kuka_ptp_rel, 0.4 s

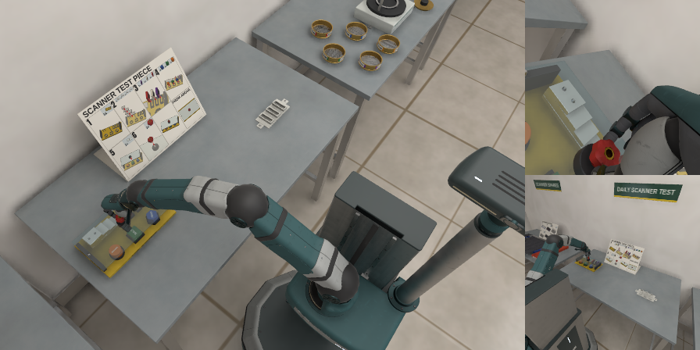R joints 75 44 80 19 0, 259 -662 99, 0 0 -100, 27 -96 0, 13, tips 12 27 124, 18 66 125, 6 44 73. Torso joints 572. Base. Camera 479 13 1301, -45 -29 -85, -61 79 5

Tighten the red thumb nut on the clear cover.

PTP_REL {A1 0.01, A2 0.06, A3 -0.08, A4 0.03, A5 0.00}
GRIP(22.9)
SET_thumb({thumb_x -1.9, thumb_y -14.4, thumb_z 1.9})
SET_index({index_x -1.3, index_y 13.6, index_z 1.9})
